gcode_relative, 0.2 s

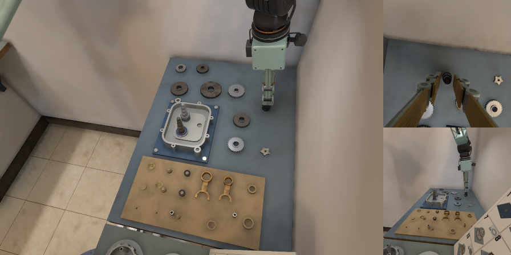R 765 -573 81, 0 -14 -99, -100 0 0, 34. Camera 213 -510 733, 50 20 -84, 23 -97 -10

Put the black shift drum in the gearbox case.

G91 G1 X0.0 Y0.0 Z0.0 A0.0 B0.0 C0.0 S33.6
